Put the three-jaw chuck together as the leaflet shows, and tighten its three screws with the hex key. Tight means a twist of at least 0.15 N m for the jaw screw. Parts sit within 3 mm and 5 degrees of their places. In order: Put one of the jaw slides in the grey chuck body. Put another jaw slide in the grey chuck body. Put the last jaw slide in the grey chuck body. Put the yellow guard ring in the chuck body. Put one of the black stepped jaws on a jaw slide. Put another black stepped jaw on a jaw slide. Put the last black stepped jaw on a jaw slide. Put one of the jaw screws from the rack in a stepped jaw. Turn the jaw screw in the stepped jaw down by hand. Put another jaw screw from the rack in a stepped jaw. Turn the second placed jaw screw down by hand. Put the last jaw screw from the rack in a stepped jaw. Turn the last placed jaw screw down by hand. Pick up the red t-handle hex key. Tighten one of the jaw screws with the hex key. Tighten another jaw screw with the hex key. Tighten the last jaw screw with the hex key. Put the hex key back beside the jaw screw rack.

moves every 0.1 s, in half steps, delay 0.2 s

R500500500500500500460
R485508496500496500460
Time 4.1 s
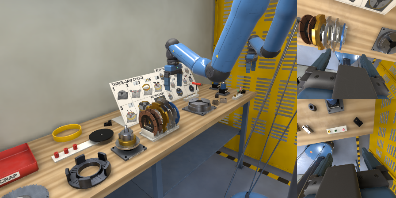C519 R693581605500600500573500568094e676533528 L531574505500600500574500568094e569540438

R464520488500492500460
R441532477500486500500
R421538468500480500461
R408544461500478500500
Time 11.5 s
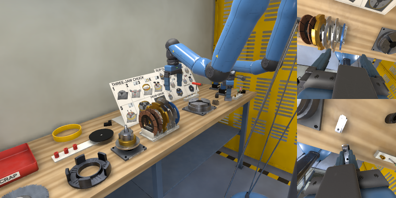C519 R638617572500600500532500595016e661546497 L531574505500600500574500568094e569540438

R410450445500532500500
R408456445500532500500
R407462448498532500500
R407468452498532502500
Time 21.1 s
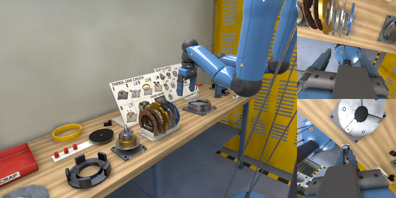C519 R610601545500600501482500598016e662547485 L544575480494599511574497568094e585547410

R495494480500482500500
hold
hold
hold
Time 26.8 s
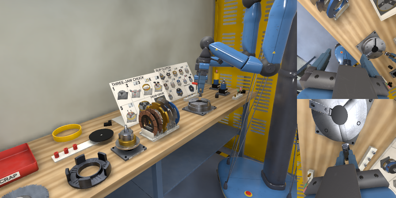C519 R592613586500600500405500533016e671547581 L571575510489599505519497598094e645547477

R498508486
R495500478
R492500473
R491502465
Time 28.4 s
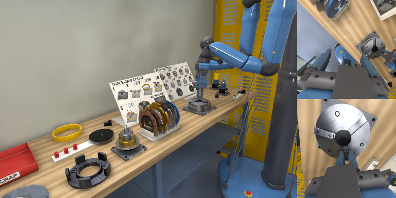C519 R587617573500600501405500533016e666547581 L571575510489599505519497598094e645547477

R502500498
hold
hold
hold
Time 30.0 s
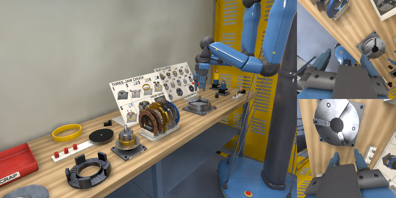C519 R590604585499600495414501550048e671547581 L571575510489599505519497598094e645547477

R521456616491546505500
R517460617493546505500
R517468617493546505500
R519476618493544507500
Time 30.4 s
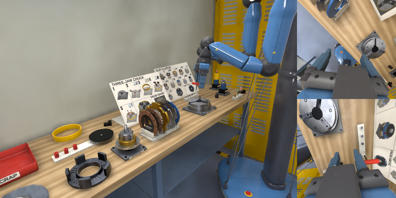C519 R596594610492599487436504576045e671547580 L571575510489599505519497598094e645547477

R520478620493544509500
R518478621493546509500
R514478621495546509500
R512480623497546508500
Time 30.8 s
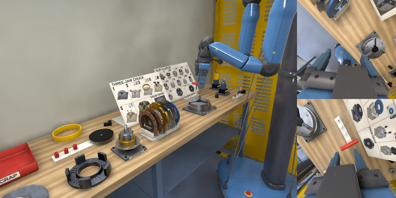C519 R600588635481597485465507593045e664547587 L571575510489599505519497598094e645547477

R512478622497546510500
R511478618498544512500
R512480622500544512500
R512486625500546512500
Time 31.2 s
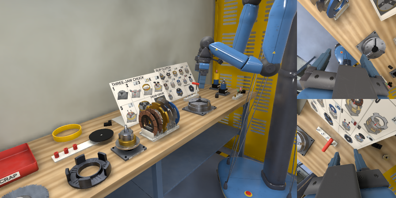C519 R603583662469595490498510599045e659545600 L571575510489599505519497598094e645547477

R512498623502548512500
R505514614502548512500
R474538596504548512500
R444554578506548511500
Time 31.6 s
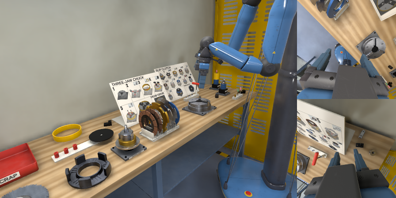C519 R606581689459591502532513594045e657540614 L571575510489599505519497598094e645547477

R436554567505542509500
R443544560505536507500
R463538539505524505500
R484534516504510503500
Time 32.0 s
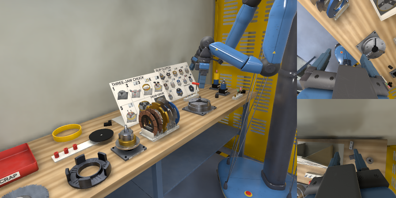C519 R597591708455587518561515578045e653536623 L571575510489599505519497598094e645547477

R495522505502504502500
hold
hold
hold
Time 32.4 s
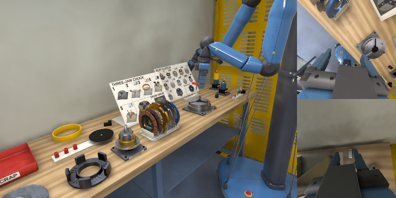C519 R592598714455586525569516571045e650533627 L571575510489599505519497598094e645547477

hold
hold
R500504500 L500504500
R500516500e500518500 L500516500e500516500
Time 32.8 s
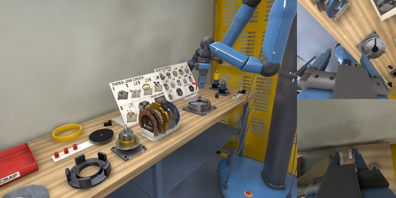C519 R592598714455585525569516571045e650533627 L571575510489599505519497598094e645547477

R500532500e500536498 L502532500e500536500
R500544498e500544500 L500544500e502544500
R500550500e500540502 L500552500e504542498
R500548500e500540502 L500548500e502540500
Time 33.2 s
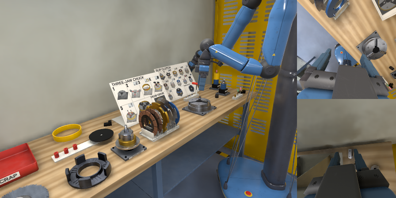C519 R592602714455585525569516571045e649536627 L571579510489599505519497598094e645551477

R500542500e500540500 L500542500e500540500
R500536500e500540500 L500536500e500540500
R500526500e502542498 L502528500e496540502
R500510500e502528498 Le496526502
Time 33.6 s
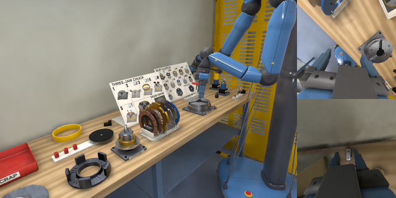C519 R592613714455585525569516571045e649545627 L571589510489599505519497598094e645560477

hold
hold
hold
hold
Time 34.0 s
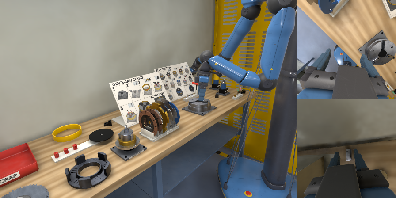C519 R591616714455585525569516571045e650551627 L571593510489599505519497598094e645566477

R498508496500486500510
R495516493500472500500
R495520491500470500500
R497526490500474500500 L500500500
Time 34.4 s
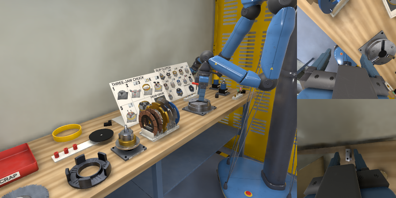C519 R591617713454586523566516574045e649551628 L571593510489599505519497598094e645566477

R499534494500484500500
R500538498
R500532500
R500524500
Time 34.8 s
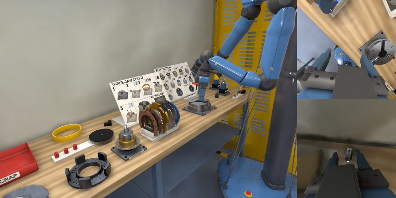C519 R590624712450586514551516585055e648546634 L571593510489599505519497598094e645566477

R500512500
hold
hold
hold
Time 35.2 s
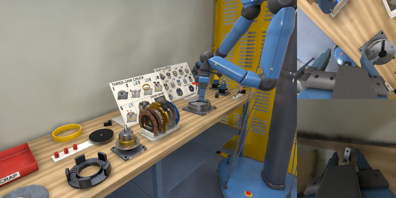C519 R590628712450586514551516585055e647544636 L571593510489599505519497598094e645566477

hold
R500500500500500500460
R500500500500500500460
R500500500500500500460
R502500500500500500460
R500498500500500500462
